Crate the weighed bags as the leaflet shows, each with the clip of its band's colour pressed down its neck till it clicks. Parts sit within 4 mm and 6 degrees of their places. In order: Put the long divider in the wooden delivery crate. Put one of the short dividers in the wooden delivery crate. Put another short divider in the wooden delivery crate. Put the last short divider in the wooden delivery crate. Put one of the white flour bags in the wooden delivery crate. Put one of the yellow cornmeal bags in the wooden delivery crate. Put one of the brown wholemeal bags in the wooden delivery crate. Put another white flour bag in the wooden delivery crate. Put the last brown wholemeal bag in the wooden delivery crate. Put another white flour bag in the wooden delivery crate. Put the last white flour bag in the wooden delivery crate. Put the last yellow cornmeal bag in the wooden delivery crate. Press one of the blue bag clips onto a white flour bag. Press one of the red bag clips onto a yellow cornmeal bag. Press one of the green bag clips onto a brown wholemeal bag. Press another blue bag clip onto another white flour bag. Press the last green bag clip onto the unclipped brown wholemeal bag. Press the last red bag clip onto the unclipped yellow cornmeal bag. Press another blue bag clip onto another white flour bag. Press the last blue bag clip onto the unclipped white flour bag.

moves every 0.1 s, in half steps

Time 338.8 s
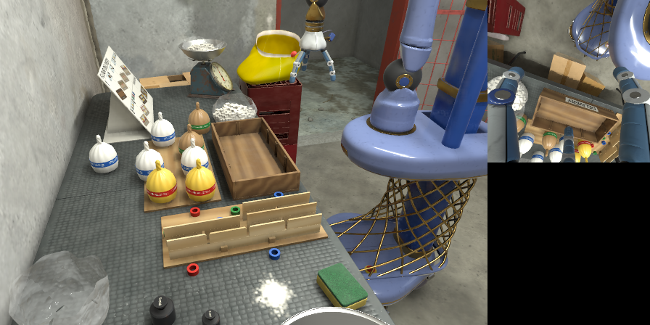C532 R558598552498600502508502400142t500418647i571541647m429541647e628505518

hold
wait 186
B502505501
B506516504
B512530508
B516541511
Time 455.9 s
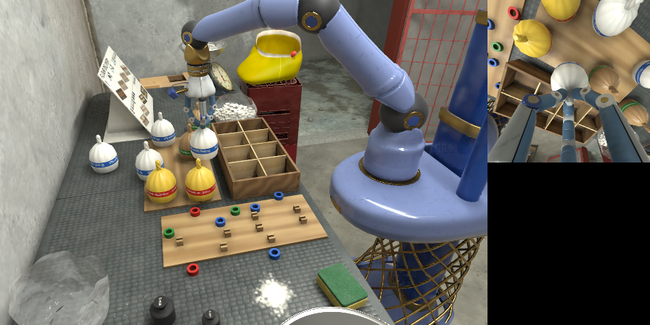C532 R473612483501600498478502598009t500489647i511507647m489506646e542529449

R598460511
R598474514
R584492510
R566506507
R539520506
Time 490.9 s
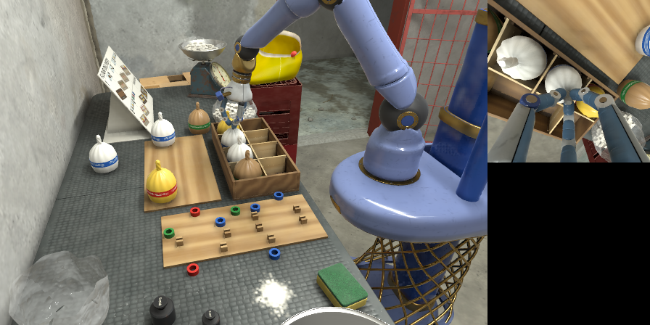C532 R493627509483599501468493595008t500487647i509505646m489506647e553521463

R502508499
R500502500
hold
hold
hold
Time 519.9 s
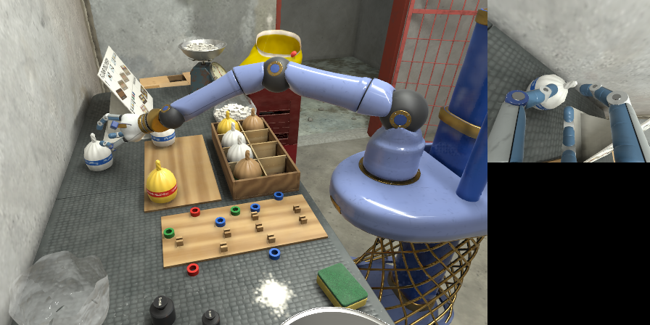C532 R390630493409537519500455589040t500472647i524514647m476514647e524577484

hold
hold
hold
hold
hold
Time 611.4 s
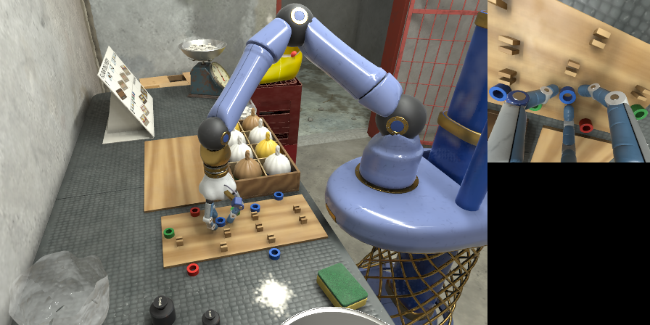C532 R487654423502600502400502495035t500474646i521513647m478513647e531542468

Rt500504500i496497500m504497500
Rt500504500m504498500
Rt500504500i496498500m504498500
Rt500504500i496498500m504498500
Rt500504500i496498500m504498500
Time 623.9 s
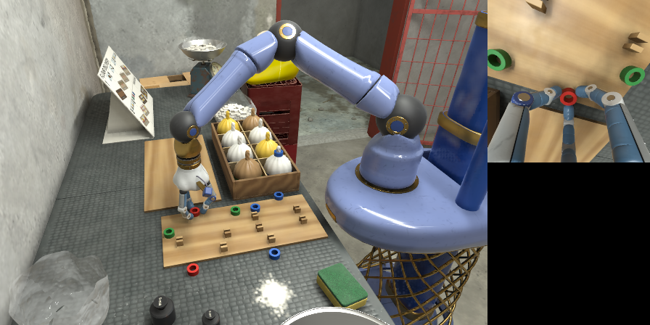C532 R469654434502600501400502495026t500479646i518510647m481511646e526551472

Rt500505500i495497500m504498500
Rt500500501i499500500m504498500
Rt500503498i494497497m505497497
Rt500508495i488493493m510494494
R500502500t500512494i483491491m514491492
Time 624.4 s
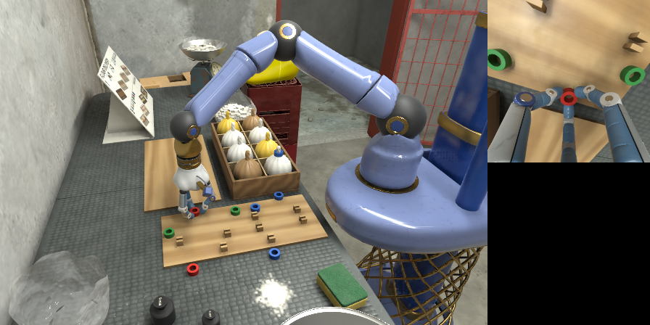C532 R469654434502600501400502495022t500481646i516509646m483510646e526551472

R500492500i485491492m514492493
R500480500
R503464503
R508450509m514494493e520474512
R521436524e536462522
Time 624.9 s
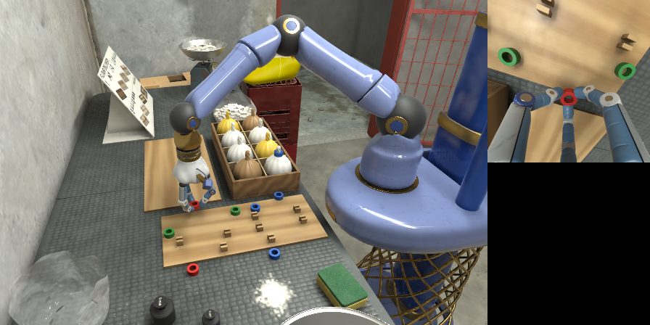C532 R470647435502600502400502495021t500482646i515509646m483509646e529548472

R535428541500500500500e553450529
R548428557e567444535
R557434567e575444539
R563442575e581448537
R567450574e584452531
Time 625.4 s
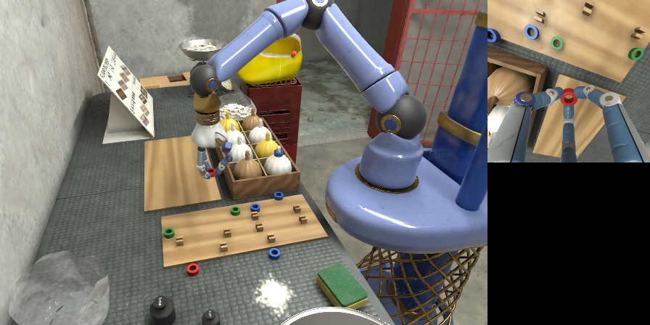C532 R482629449501600502400501495021t500482646i516509646m484509646e547533481

R567454577e587456526
R567460577e585462520
R569466578e585468517
R571468581e585472514
R572472586e587476510
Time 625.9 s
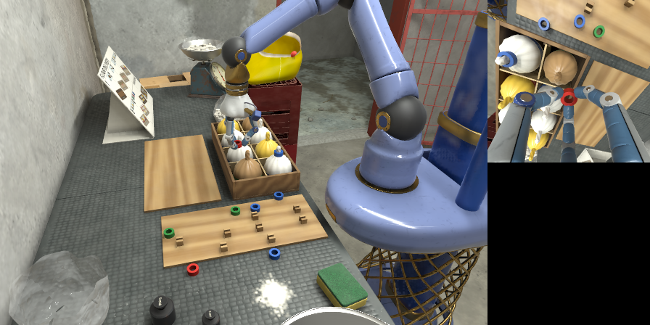C532 R501619470501600502400501495021t500482646i516509646m484509646e571523486

R573476587e586480506
R572482583e579486504
R570490577e569492504
R557504564e550498507
R544518552e535504510
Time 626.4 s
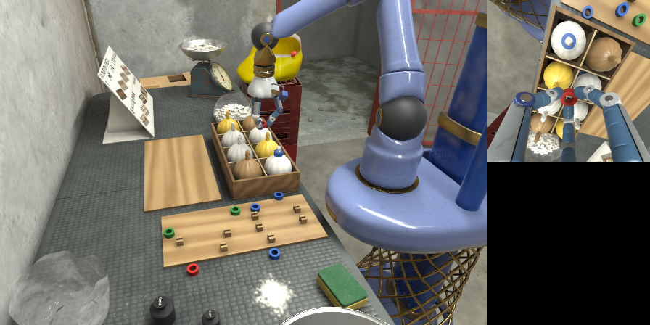C532 R519616490502600501400502495020t500482646i516509646m484509646e591520488

R524526532e513508512
R510528512e499508511
R503520503
hold
R500500500
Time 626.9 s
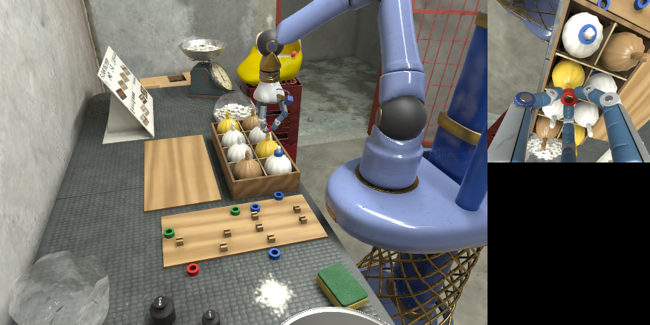C532 R522621495502600501400502495020t500482646i516509646m484509646e592521490

hold
hold
hold
hold
hold
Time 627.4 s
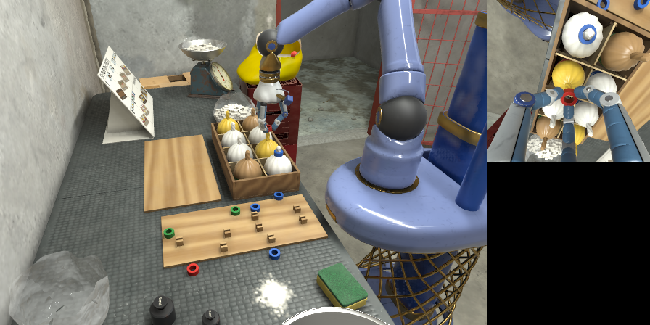C532 R522621494502600502400502495020t500482646i516509646m484509646e592521490

hold
R501502502498500501500
R501506502497500500500
R501512502497500500500
R500516500
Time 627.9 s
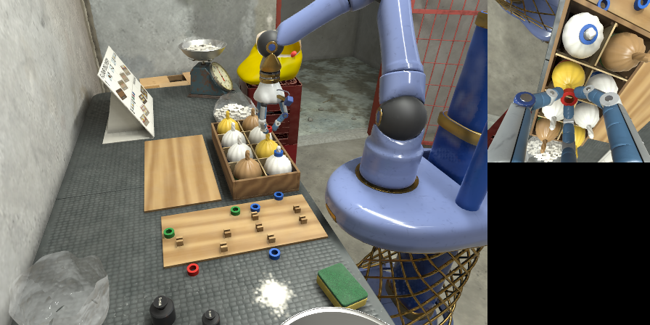C532 R522622495502600500400502495020t500482646i516509646m484509646e592522491

R500522500
R500524500
R500526500
R502526499
R500522500i484491492m514495494
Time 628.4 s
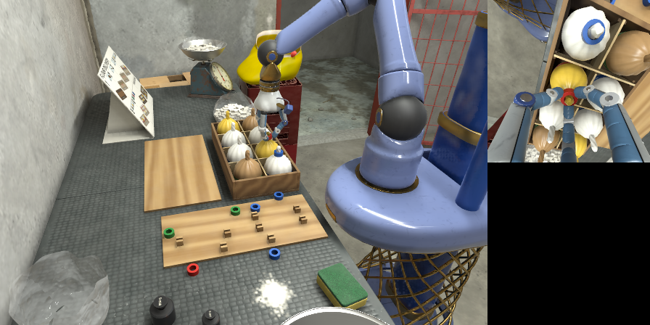C532 R522629495502600500400502495020t500482646i516509646m484509646e589524494

R500516503
R501512502
R500512500
R500504500
R500498500
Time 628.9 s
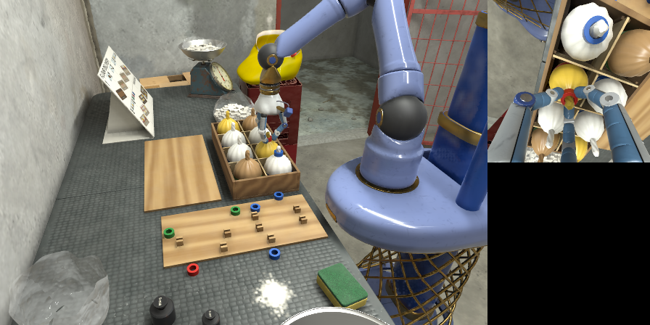C532 R522630495502600500400502495020t500483645i516509646m484510646e589524494

R501492502
R501488502
R501490502
hold
hold
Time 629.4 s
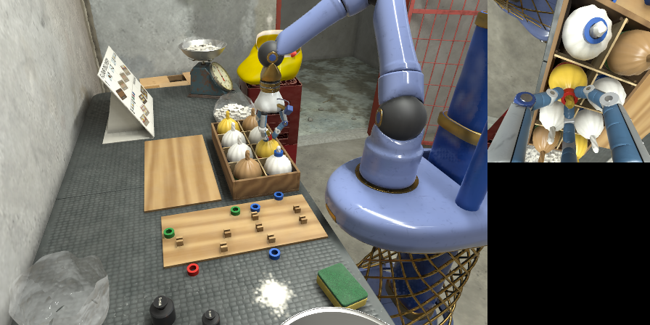C532 R523629495502600500400502495021t500483646i516509647m484510646e590524493

Rt501509496i483491490m513493493
hold
hold
hold
hold
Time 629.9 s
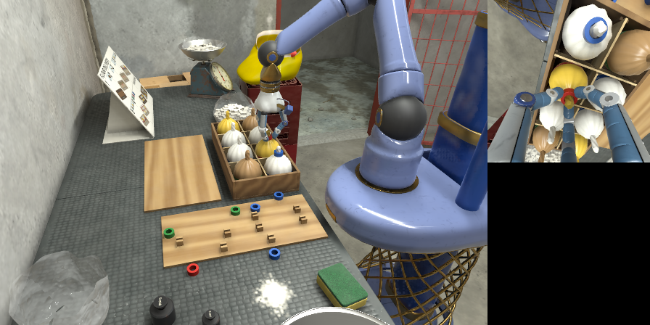C532 R523629495502600500400502495021t500482646i516509646m484509646e590524493

hold
R502506499e501506507
R502510499
R502508499
hold
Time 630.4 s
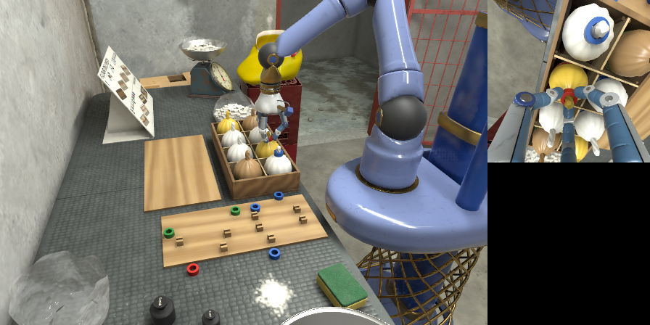C532 R523630495502600500400502495020t500482646i516509646m484509646e590525494

Ri484492492m514495494
hold
hold
hold
hold
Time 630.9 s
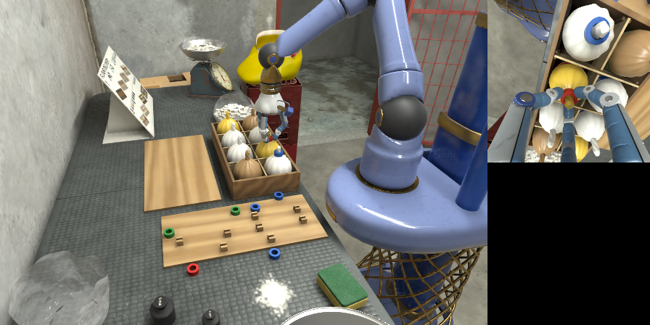C532 R523630495502600500400502495020t500482646i516509646m484509646e590525494

hold
Rt501508496i487493493m511496495
Rt500503499i495497498m504498498
Rt500499500i501500500m499500500
Rt500499500i501501500m499501500
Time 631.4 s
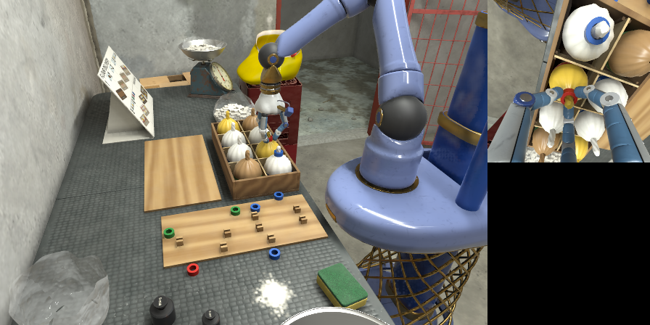C532 R523630495502600500400502495022t500481646i517509647m483509646e590525494

Rt500498500i501501500m499501500
Rt500498500i502501500m498501500
Rt500495500i505503500m496503500
Rt500491500i508505500m492505500
Rm494504500
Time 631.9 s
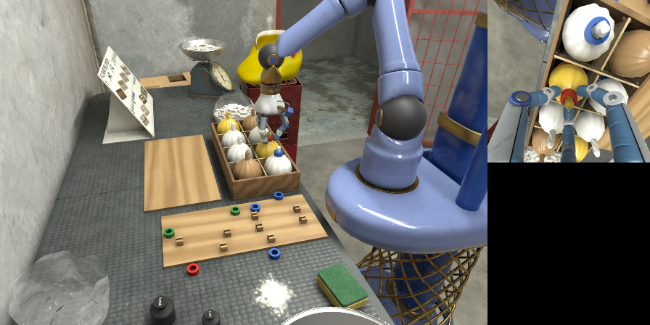C532 R523631495502600500400502495033t500475646i521512647m479512646e589525494

hold
hold
Rm499501501
hold
hold
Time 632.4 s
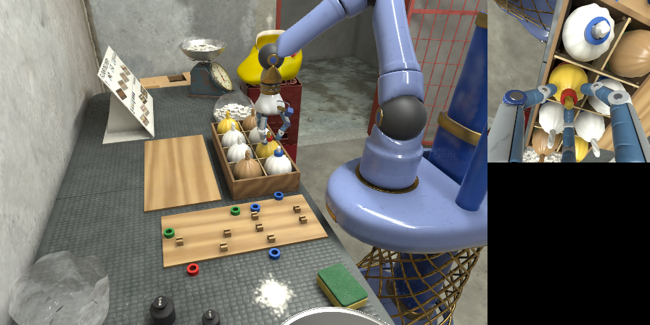C532 R523631495502600500400502495044t500471646i526515647m474515647e589525494

R500498500
R500496500
R500492500
R500476500
R500458500
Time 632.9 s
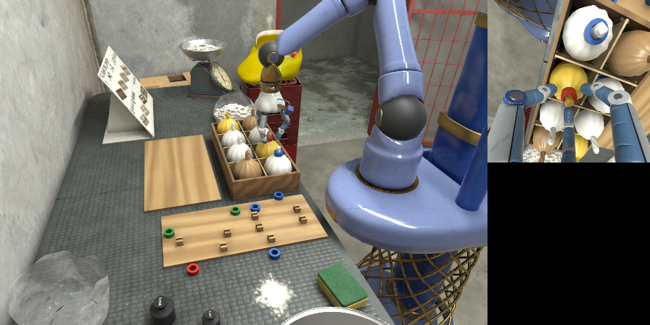C532 R523628495502600500400502495044t500471646i526515647m474515647e590524493

R499450498
R496452493500498500500
R487462472500490500500e500492487
R475476448500482500500e485496494
R467488426500476500500e468498493
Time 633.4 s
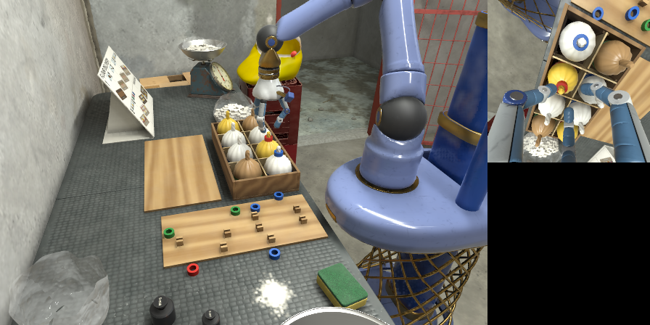C532 R520617490502600501401502488044t500470646i526515647m474515647e592520489

R461498407500472500500e455498491
R460508400500468500500e447502493
R460514400500466500500e438508495
R460520403500468500500e431514496
R457526403500468500500e422518495
